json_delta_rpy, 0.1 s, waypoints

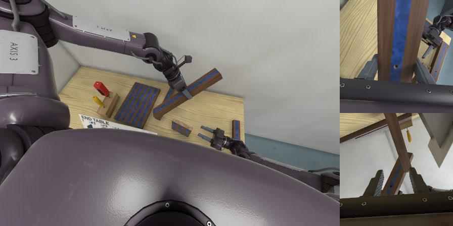R 348 -119 133, 21 98 -1, -95 20 24, 50. L 475 13 303, -2 -61 -80, -87 -38 30, 64. Base. Camera 116 15 787, 42 11 -90, 25 -97 0

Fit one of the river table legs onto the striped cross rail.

{"right": {"position": {"x": -20.6, "y": -0.2, "z": -20.0}, "rotation": {"roll": -1.9, "pitch": -11.6, "yaw": -1.6}}, "left": {"position": {"x": -16.8, "y": -14.7, "z": -10.0}, "rotation": {"roll": 10.8, "pitch": -4.7, "yaw": -11.1}, "grip": 0.49}, "base": {"forward": -0.4, "left": 0.2, "turn_left": 0.0}}
